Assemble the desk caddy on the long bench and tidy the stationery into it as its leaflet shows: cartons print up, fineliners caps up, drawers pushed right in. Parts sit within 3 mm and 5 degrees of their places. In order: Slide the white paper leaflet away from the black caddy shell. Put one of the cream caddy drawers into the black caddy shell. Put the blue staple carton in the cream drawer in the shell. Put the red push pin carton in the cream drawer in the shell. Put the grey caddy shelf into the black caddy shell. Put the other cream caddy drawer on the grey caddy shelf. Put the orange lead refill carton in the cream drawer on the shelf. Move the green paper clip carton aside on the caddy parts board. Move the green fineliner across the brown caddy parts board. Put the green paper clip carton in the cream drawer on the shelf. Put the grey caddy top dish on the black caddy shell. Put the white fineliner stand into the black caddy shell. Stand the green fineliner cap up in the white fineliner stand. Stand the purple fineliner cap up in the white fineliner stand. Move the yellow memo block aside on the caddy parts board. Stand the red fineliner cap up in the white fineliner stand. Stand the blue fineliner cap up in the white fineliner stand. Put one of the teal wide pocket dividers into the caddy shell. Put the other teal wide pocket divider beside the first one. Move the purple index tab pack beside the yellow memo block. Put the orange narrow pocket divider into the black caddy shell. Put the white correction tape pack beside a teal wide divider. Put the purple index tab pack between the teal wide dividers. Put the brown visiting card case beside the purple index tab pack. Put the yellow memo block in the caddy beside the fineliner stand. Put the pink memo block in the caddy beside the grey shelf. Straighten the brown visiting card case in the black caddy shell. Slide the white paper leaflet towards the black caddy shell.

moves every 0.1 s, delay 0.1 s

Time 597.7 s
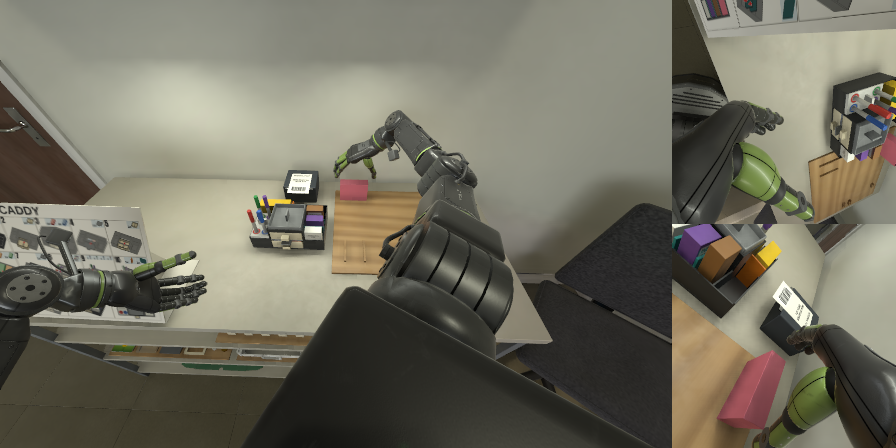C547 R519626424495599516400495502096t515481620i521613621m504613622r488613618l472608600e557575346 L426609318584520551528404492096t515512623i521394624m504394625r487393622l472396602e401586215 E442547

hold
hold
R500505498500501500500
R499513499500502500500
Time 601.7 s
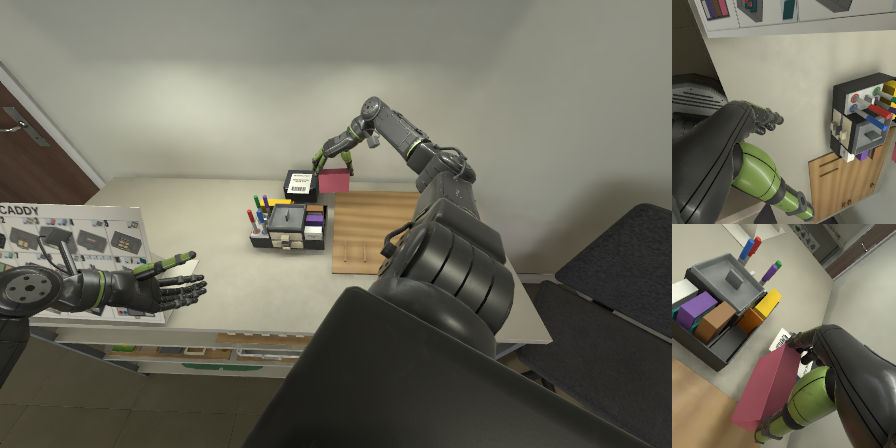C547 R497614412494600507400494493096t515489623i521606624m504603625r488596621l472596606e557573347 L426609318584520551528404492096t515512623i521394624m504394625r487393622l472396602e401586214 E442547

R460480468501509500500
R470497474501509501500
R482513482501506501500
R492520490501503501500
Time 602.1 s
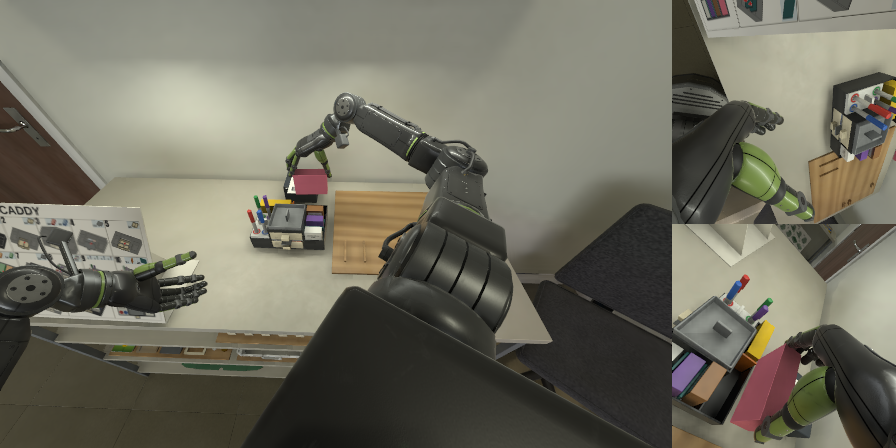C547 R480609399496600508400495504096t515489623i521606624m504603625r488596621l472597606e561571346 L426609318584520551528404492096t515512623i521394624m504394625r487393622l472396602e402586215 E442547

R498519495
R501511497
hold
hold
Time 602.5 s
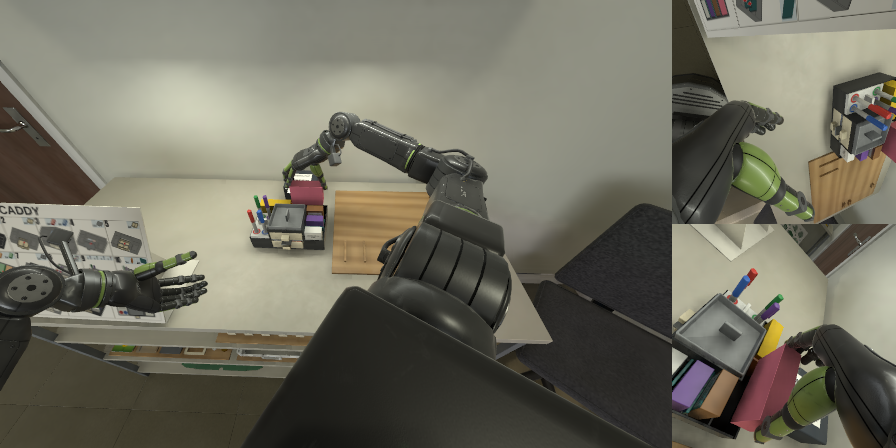C547 R478616397495599509400494505096t515489623i521606624m504603625r488596621l472597606e561573345 L426609318584520551528404492096t515512623i521394624m504394625r487393622l472396602e401586215 E442547

hold
hold
hold
R501498499
R501498499
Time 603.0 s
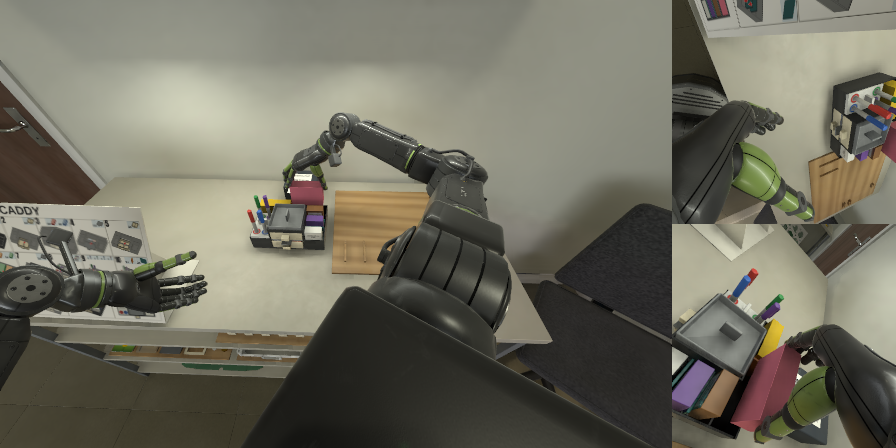C547 R479616397495599509400494505096t515489623i521606624m504603625r488596621l472597606e561573345 L426609318584520551528404492096t515512623i521394624m504394625r487393622l472396602e401586215 E442547

Rt499531504i499480504m501485500
hold
hold
R503500495499500500500
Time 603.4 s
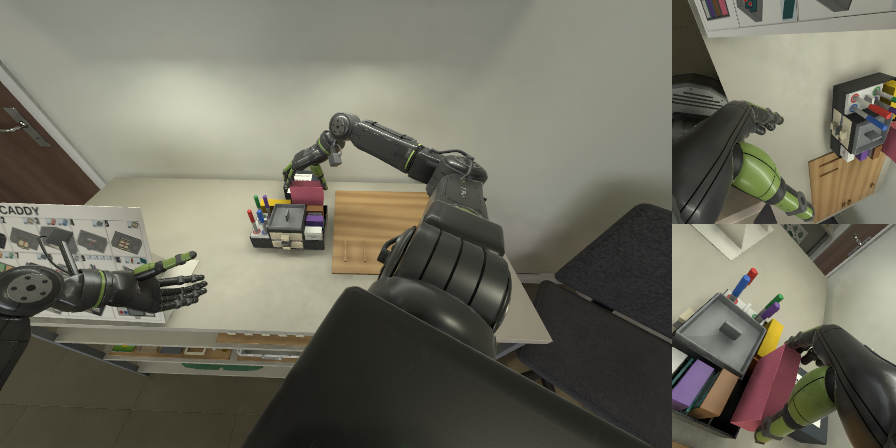C547 R479616398495599509400494505096t514489623i521605624m504603625r488596621l472597606e561574345 L426609318584520551528404492096t515512623i521394624m504394625r487393622l472396602e401586215 E442547

R505502491498500501500
R504501493
hold
R501502499
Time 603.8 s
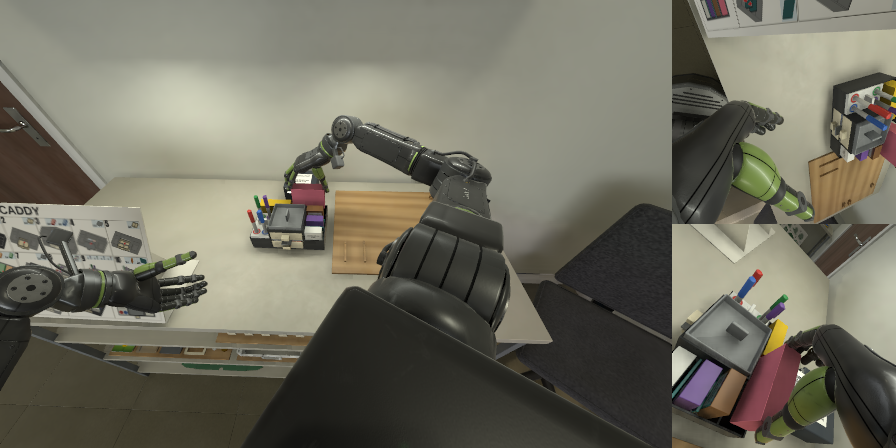C547 R480617396494600507400494505096t514489623i521604624m504603625r488596621l472597606e563574344 L426609318584520551528404492096t515512623i521394624m504394625r487393622l472396602e401586215 E442547

R500507499t501531504i499482504
R501508498
R502506498
R501506498
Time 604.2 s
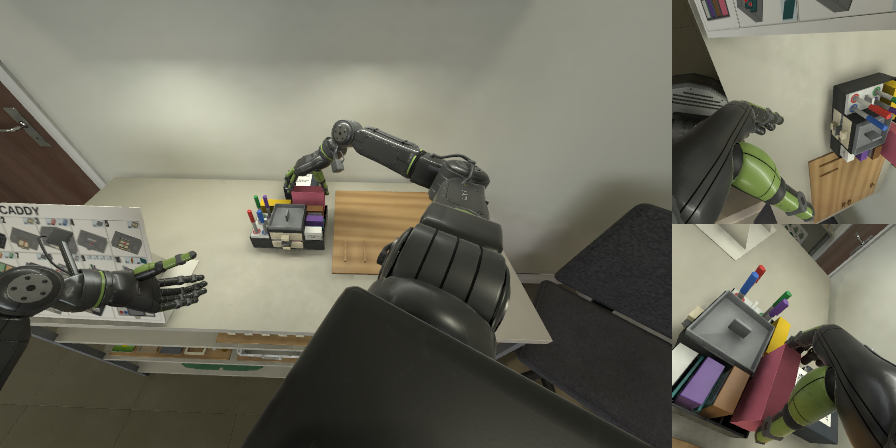C547 R480620396494600507400494505096t514489623i521605624m504603625r488596621l472597606e563576344 L426609318584520551528404492096t515512623i521394624m504394625r487393622l472396602e402586215 E442547

R500507497
R500506497
R501504498
hold
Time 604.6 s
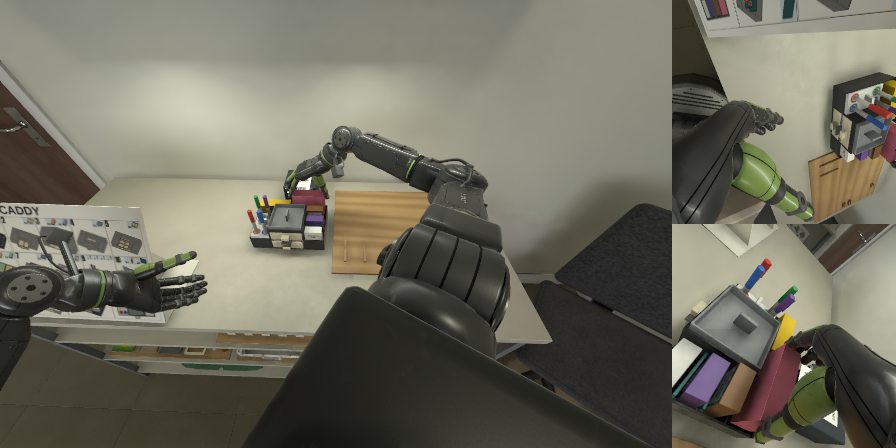C547 R480624395494600507400494505096t514489623i521605624m504603625r488596621l472597606e562578343 L426609318584520551528404492096t515512623i521394624m504394625r487393622l472396602e401586215 E442547

Rt502530504i499481504
hold
hold
R501506498501500503500
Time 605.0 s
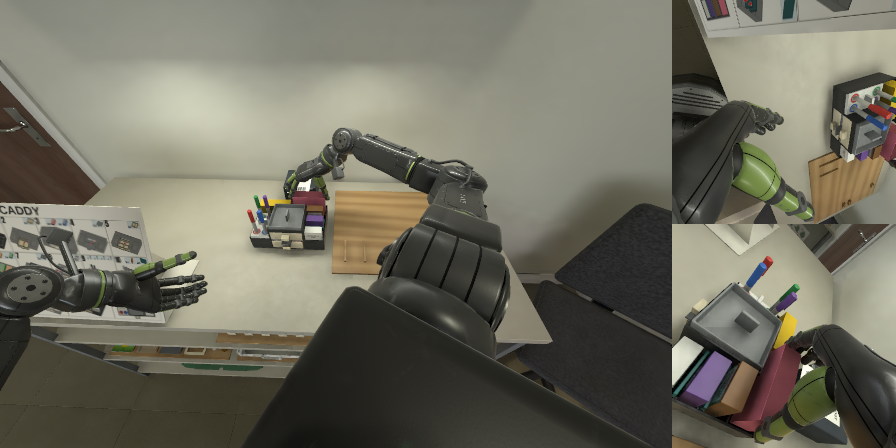C547 R480624396494600507400494505096t515489623i521605624m504603625r488596621l472597606e562578343 L426609318584520551528404492096t515512623i521394624m504394625r487393622l472396602e401586215 E442547

R502515497502500505500e504511493
R502518497502501504500
R501514498502501503500
R501508497501500502500
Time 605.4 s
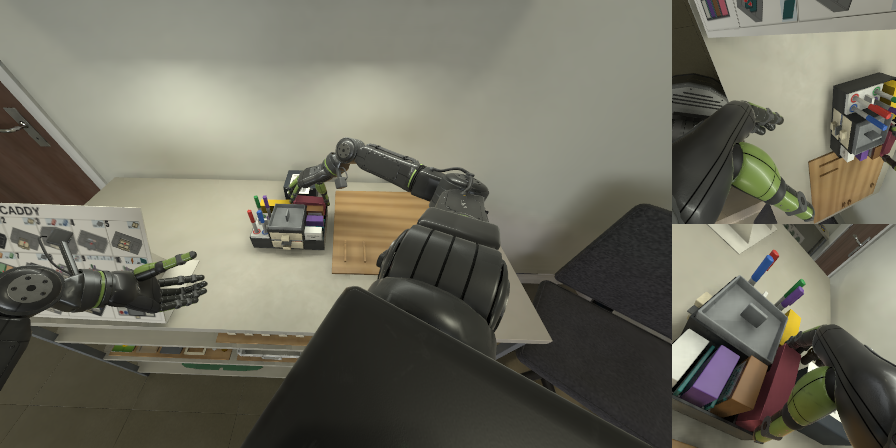C547 R480630395489599509401489506096t515489623i521605624m504603625r488596621l472597606e564582341 L426609318584520551528404492096t515512623i521394624m504394625r487393622l472396602e401586215 E442547

R501502498
hold
R500498498
hold
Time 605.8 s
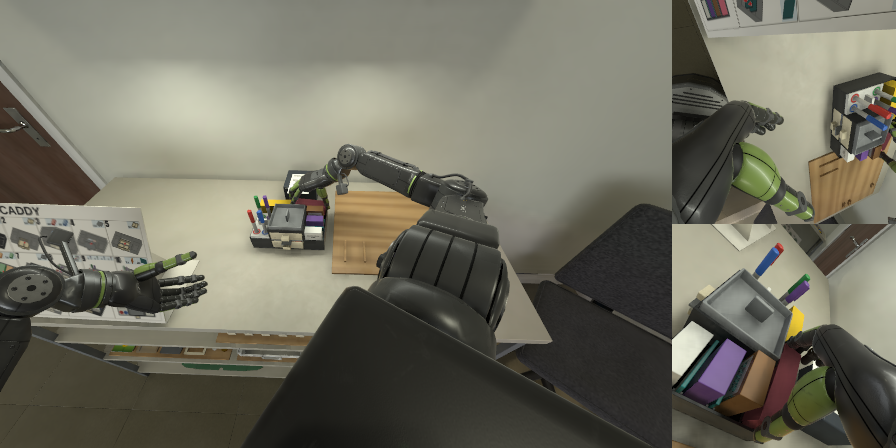C547 R480633395487599510401487506096t515489623i521605624m504603625r488596621l472597606e564584340 L426610318584520551528404492096t515512623i521394624m504394625r487393622l472396602e401586215 E442547

hold
Rt500515504i499491503m500493501
Rt500499500i500499500m500499500
Rt500498499i500502499m500502500r500502500l500502499
Rt500499499i500505498m500503500r500503500l500503499
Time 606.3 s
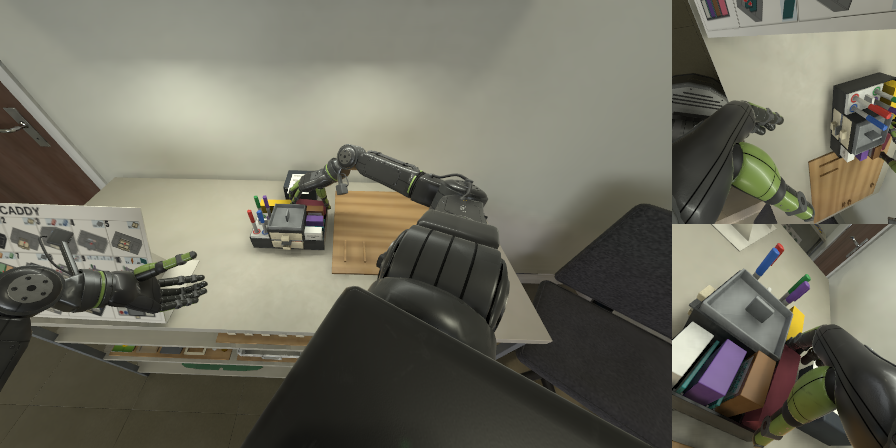C547 R480633395487599510401487506096t515486622i520603625m504603625r488596621l472597606e564584340 L426610318584520551528404492096t515512623i521394624m504394625r487393622l472396602e401586215 E442547

Rr500503500
Ri500504498
Rt500501500i500500499m500505498r500507500l500507496
Rm500504498r500510498l500508495
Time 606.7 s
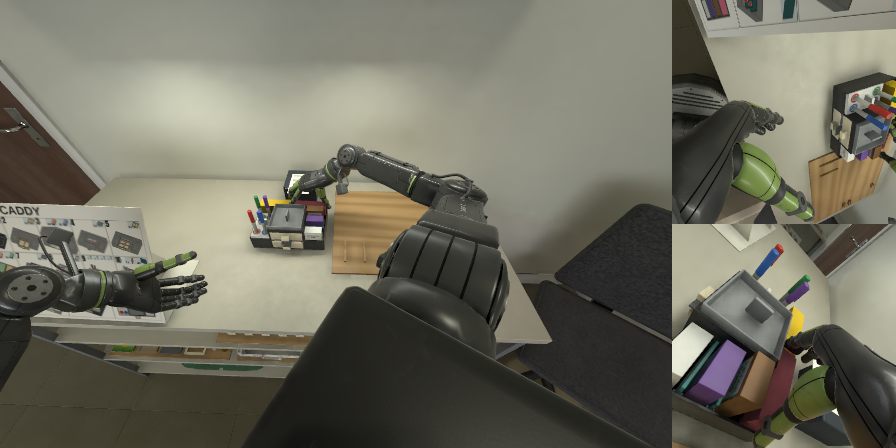C547 R480633395487599510401487506096t515485621i520605624m504607625r488601622l472601604e564584340 L426610318584520551528404492096t515512623i521394624m504394625r487393622l472396602e401586215 E442547

Rt500500501i501504498m500503499r500509498l500506497
Rl500503498
Rt500500499r500502500
Rt500499499l499502498
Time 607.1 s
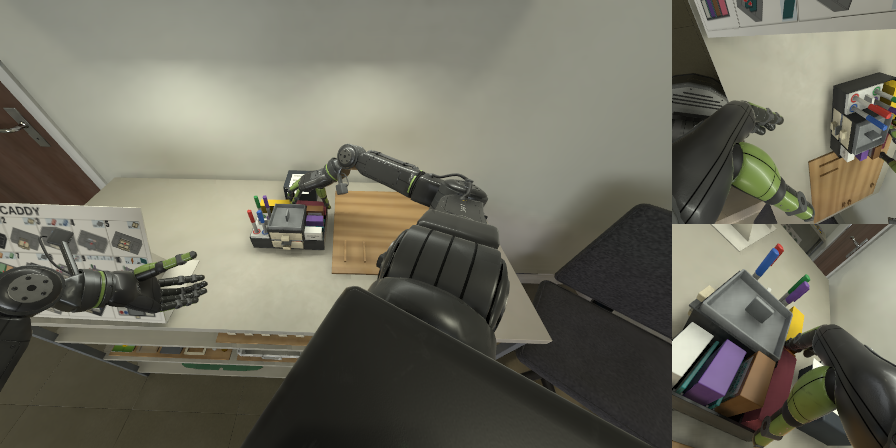C547 R480633395487599510401487506096t515486622i521605624m504610624r488610620l473605602e564584340 L426610318584520551528404492096t515512623i521394624m504394625r487393622l472396602e401586215 E442547

hold
hold
R500494498
R500485498
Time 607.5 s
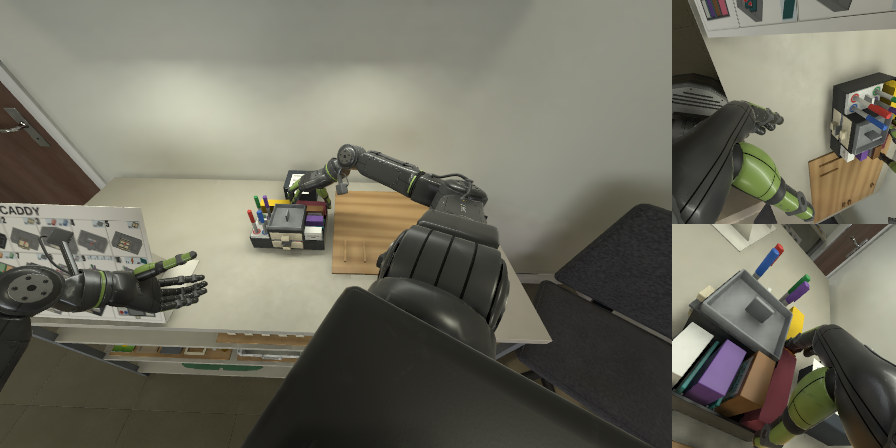C547 R480633395487599510401487506096t515485621i521605624m504610624r488610620l472605601e564584340 L426610318584520551528404492096t515512623i521394624m504394625r487393622l472396602e401586215 E442547

R500477499
R500474500
R500479499
R501489499
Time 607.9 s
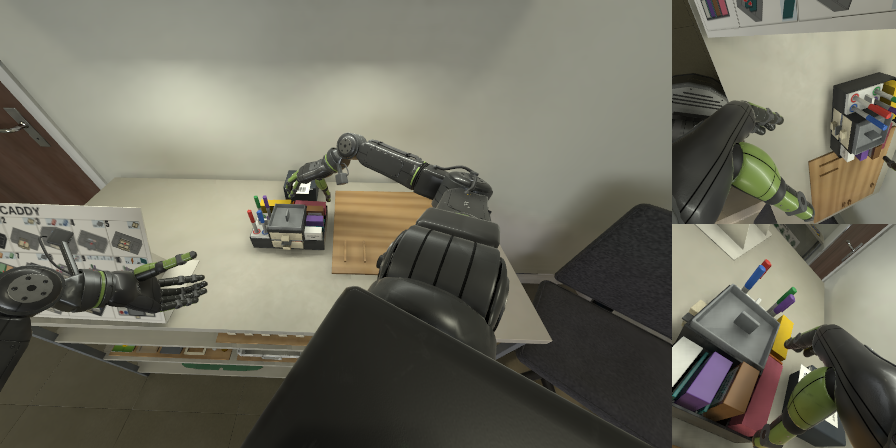C547 R480624395487599510401487506096t515485621i521605624m504610624r488610620l472605601e565580341 L426610318584520551528404492096t515512623i521394624m504394625r487393622l472396602e401586215 E442547

hold
hold
hold
R502503499500500505500
R505508500500500509500
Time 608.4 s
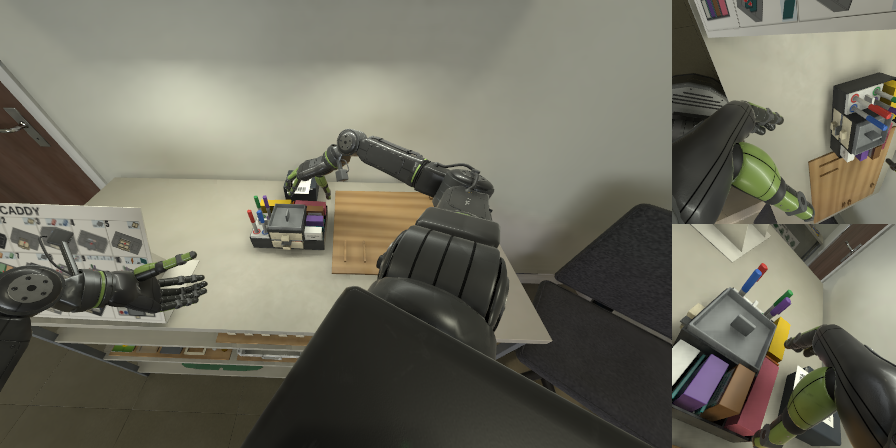C547 R480623396487599510401487506096t515485621i521605624m504610624r488610620l472606601e565579341 L426610318584520551528404492096t515512623i521394624m504394625r487393622l472396602e401586215 E442547

R506512500500500508500
R504512500501500506500
R501513499501500505500
R499513497
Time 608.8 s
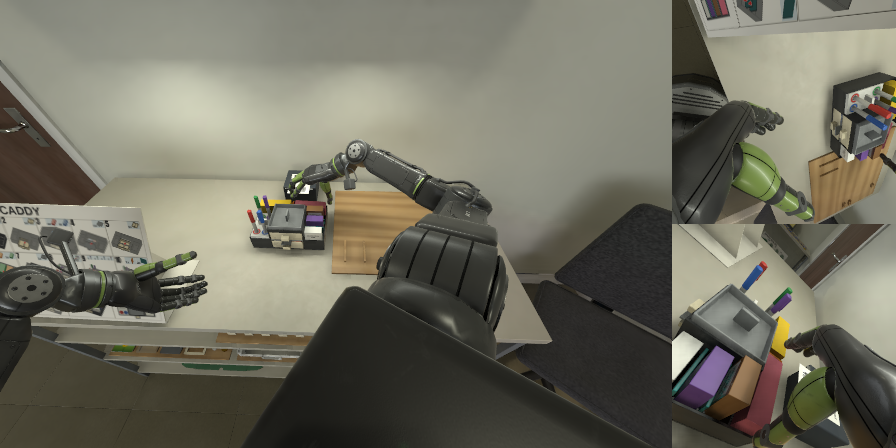C547 R481628396476597510403475506096t515485621i521605624m504610624r488610620l472606601e566587337 L426609318584520551528404492096t515512623i521394624m504394625r487393622l472396602e401586215 E442547

R499508497
hold
hold
hold
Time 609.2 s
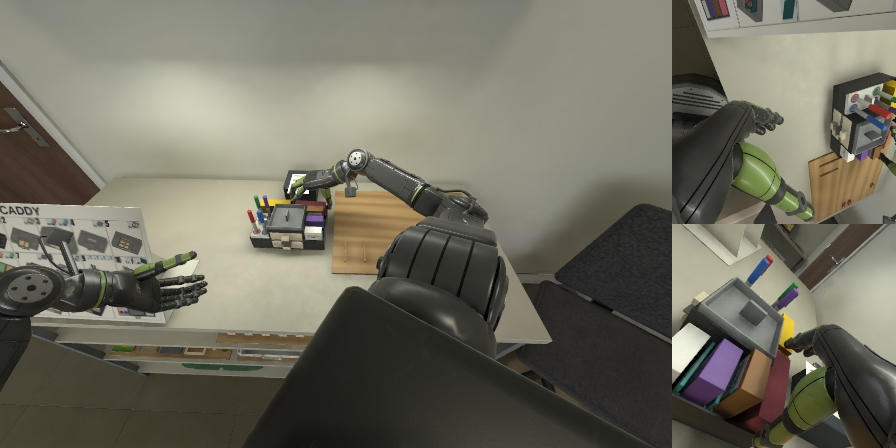C547 R481632396474596511404473505096t515485621i521605624m504610624r488610620l472606601e565590335 L426610318584520551528404492096t515512623i521394624m504394625r487393622l472396602e401586215 E442547

R500498499i500504498
R498499499
R497499499
R497498498
hold
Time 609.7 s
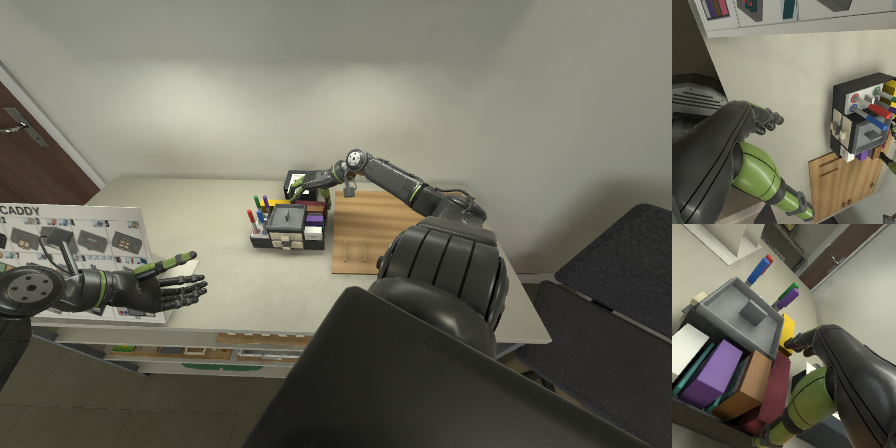C547 R480632396474596511404473506096t515485621i521605624m504610624r488610620l472606601e564590336 L426610318584520551528404492096t515512623i521394624m504394625r487393622l472396602e401586215 E442547

hold
R504496498
R507492498
R507482500
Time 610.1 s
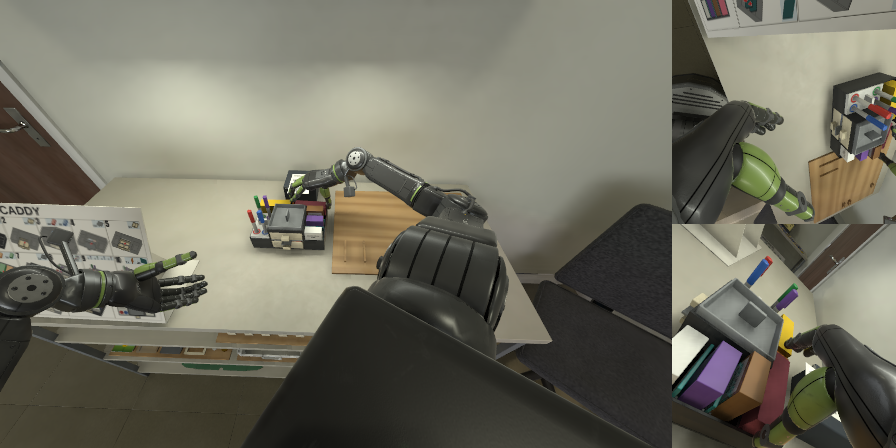C547 R481631396474596511404473506096t515484621i521605624m504610624r488610620l472606601e565590335 L426610318584520551528404492096t515512623i521394624m504394625r487393622l472396602e402586215 E442547

R504472501e505485506
R503470499
R504474498
R503485498
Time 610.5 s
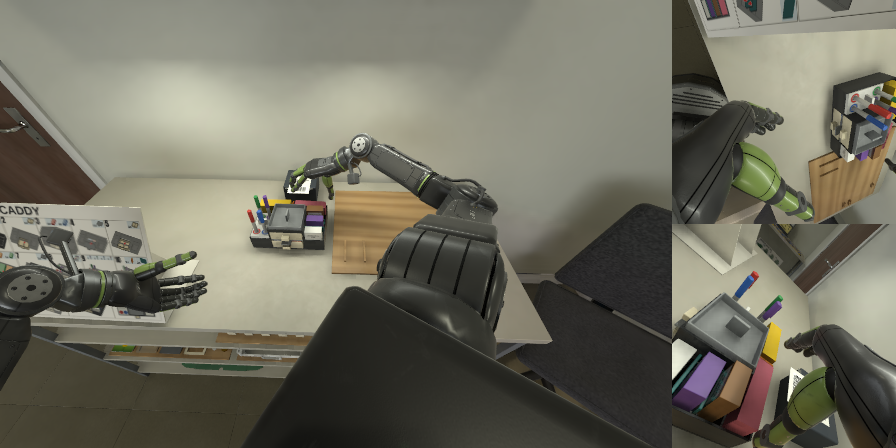C547 R483620396474596511404473505096t515485621i521605624m504610624r488610620l472606601e567585337 L426609318584520551528404492096t515512623i521394624m504394625r487393622l472396602e401586215 E442547

hold
hold
R499508499
R497518498
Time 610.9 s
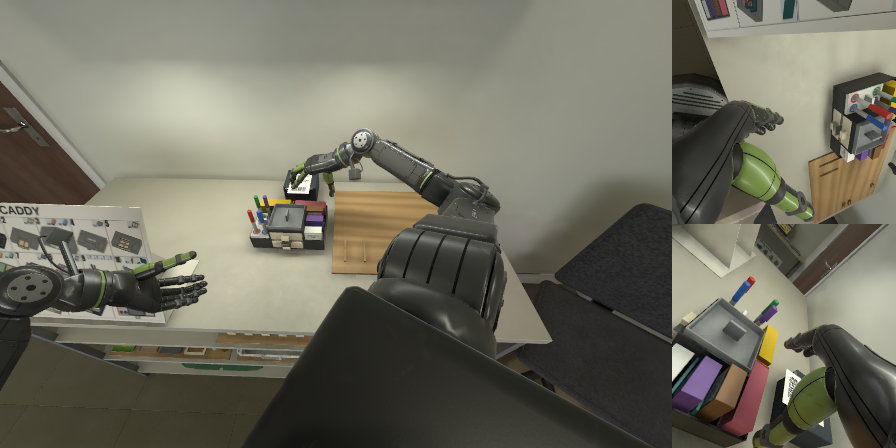C547 R483619396474596511404473505096t515485621i521605624m504610624r488610620l472607601e568584337 L426609318584520551528404492096t515512623i521394624m504394625r487393622l472396602e401586215 E442547

R496521497
R496519497
R497517498
R498514499
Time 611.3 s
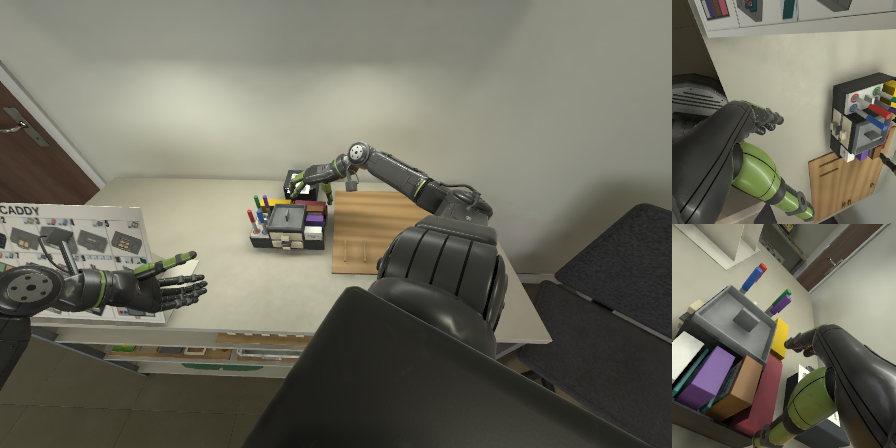C547 R481629396474596511404473506096t515485621i521605624m504610624r488610620l472607601e566589336 L426609318584520551528404492096t515512623i521394624m504394625r487393622l472396602e401586215 E442547

R497507499
R496501499
R496499499
R497498499
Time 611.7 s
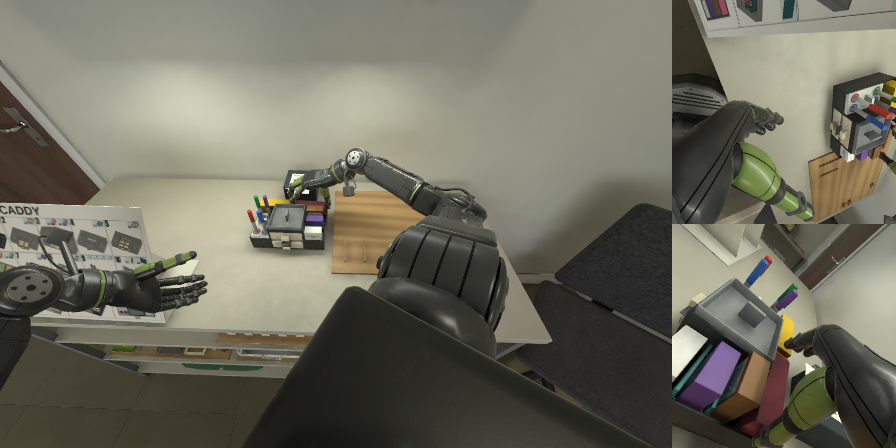C547 R479632396474596511404473505096t515484621i521605624m504610624r488610620l472607601e564590336 L426609318584520551528404492096t515512623i521394624m504394625r487393622l472396602e401586215 E442547

R498498499
hold
hold
hold
R504488497e505493501
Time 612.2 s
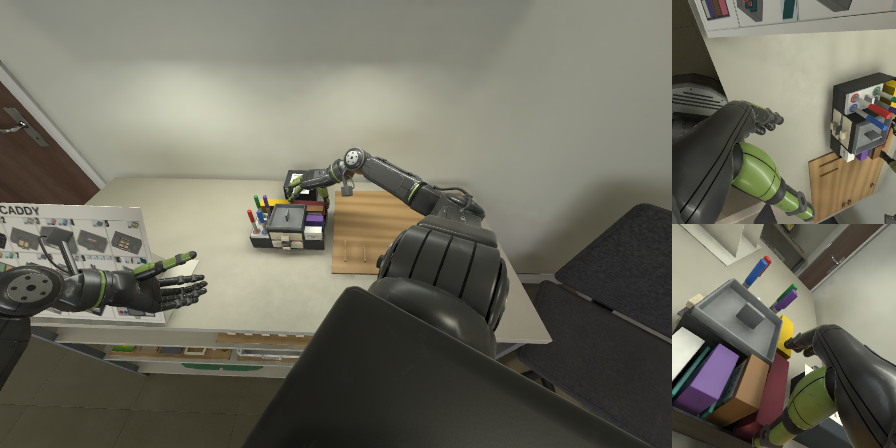C547 R479632396474596511404473506096t515484621i521605624m504610624r488610620l472607600e564590336 L426609318584520551528404492096t515512623i521394624m504394625r487393622l472396602e401586215 E442547

R507477496e510487501
R506473494503502500500e514487498
R504475491506505499500
R505485488507513499500
